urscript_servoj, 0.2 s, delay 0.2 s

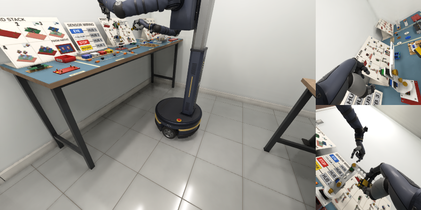R joints 38 29 -73 120 -52 -60 71, 534 6 1042, 89 15 -42, 36 31 88, 15, tips 15 32 124, 24 62 125, 6 61 126, -10 42 57, -22 41 51. L joints 74 31 -48 64 89 -68 -33, 703 158 1115, 16 -21 -96, -55 79 -26, 20, tips 15 -23 124, 15 -71 125, 6 -43 74, -10 -40 66, -22 -40 60. Torso joints 728. Base. Camera -370 1203 1127, 39 -73 -55, -88 -48 2
servoj([0.6553, 0.5096, -1.2771, 2.0938, -0.9064, -1.0497, 1.2418]) # right
rq_move(216) # right
set_thumb([0.015, 0.032, 0.124]) # right
set_index([0.024, 0.062, 0.125]) # right
set_middle([0.006, 0.061, 0.126]) # right
set_ring([-0.010, 0.042, 0.057]) # right
set_little([-0.022, 0.041, 0.051]) # right
servoj([1.2995, 0.5453, -0.8350, 1.1219, 1.5492, -1.1868, -0.5726]) # left
rq_move(203) # left
set_thumb([0.015, -0.023, 0.124]) # left
set_index([0.015, -0.071, 0.125]) # left
set_middle([0.006, -0.043, 0.074]) # left
set_ring([-0.010, -0.040, 0.066]) # left
set_little([-0.022, -0.040, 0.060]) # left
set_torso([0.728])
set_base([0.000, 0.000, 0.0000])

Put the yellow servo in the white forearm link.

servoj([0.6198, 0.4051, -1.2549, 1.8491, -1.4198, -1.1479, 1.5862]) # right
rq_move(255) # right
set_thumb([0.017, 0.051, 0.117]) # right
set_index([0.022, 0.052, 0.122]) # right
set_middle([0.006, 0.050, 0.121]) # right
set_ring([-0.011, 0.042, 0.057]) # right
set_little([-0.021, 0.041, 0.051]) # right
servoj([1.2975, 0.5452, -0.8354, 1.1221, 1.5487, -1.1849, -0.5734]) # left
rq_move(204) # left
set_middle([0.006, -0.044, 0.073]) # left
set_torso([0.729])
set_base([0.000, 0.000, 0.0002])
